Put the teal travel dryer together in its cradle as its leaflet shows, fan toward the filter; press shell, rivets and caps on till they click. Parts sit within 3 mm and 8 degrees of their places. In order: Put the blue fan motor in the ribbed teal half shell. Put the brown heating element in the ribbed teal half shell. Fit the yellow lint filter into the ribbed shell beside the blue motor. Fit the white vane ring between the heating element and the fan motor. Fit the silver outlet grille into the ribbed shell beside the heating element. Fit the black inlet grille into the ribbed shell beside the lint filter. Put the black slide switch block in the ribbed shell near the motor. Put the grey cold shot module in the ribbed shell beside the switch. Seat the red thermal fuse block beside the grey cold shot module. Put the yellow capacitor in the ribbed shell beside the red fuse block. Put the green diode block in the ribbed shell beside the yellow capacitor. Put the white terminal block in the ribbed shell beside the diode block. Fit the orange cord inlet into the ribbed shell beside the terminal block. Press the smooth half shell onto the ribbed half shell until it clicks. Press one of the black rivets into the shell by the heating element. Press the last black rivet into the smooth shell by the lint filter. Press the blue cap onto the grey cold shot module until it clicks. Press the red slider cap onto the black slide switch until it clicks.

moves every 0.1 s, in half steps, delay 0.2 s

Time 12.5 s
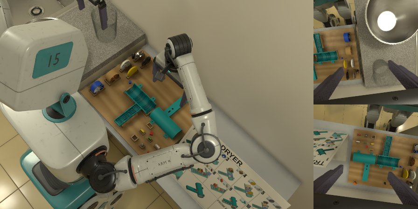C562 R528744389500600500431500572128e550710326 L452739469502600501429500570128e379683450

L465478516504492491500e458506488
L461476517504492491500e455508488
L457476514502492492500e451512485
L454476514503492489500e448516485
L452478513502492487500e444522485
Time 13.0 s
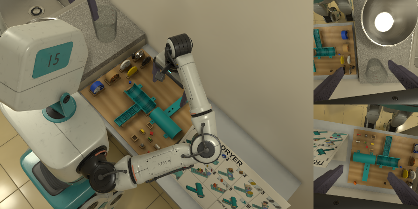C562 R528744389500600500431500572128e550710326 L442732473510599504424505565128e368684447

L451480511501492486500e445526487
L451482509500494484500e445532487
L455486507500494484500e449538489
L458490504500496484500e453544491
L462494500497498483500e456548494
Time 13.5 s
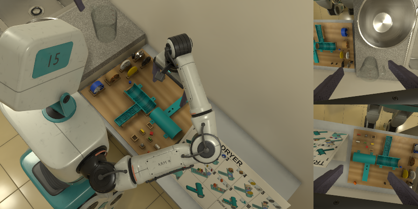C562 R528744389500600500431500572128e550709326 L429727476525597506421516560128e352691443

L467498496497500483500e460552496
L474504495498504482500e465558500
L482510494497508483500e471562506
L492516491495512484500e481562511
L502522487495518484500e489566516
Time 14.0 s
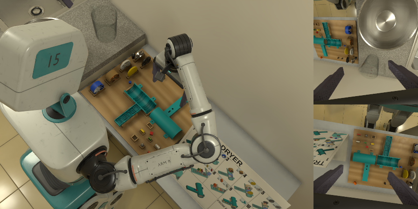C562 R528744389500600500431500572128e550710326 L420726476541591504426531560128e340706442

L513528483496524486500e499564522
L525534480497528488500e509558527
L537540473499534491500e521554534
L546540465500540493500e530552538
L554540458503542493500e538548540
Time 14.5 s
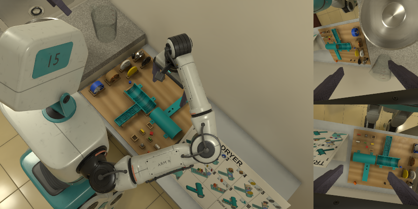C562 R528743389500600500431500572128e550710326 L424734471553584490446543572128e339724447

Re499498498 L558534453504546495500e547538542
L559528447508548498500e555526544
L562524436512556497500e564516548
Re500498500 L559520439513552499500e562502540
L549516442516548500500e559492535
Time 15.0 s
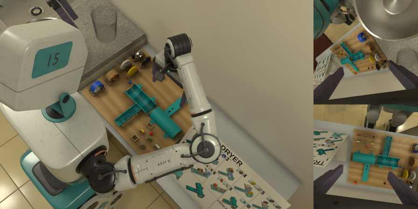C562 R527743389500600500431500572128e550709325 L439743458549583472484540590128e350736458

Re498498501 L542514442518546503500e560482529
L536516443519544505500e558474523
L530514449519542505500e554470519
L521512454522542505500e553462514
L514512458523538507500e548460510
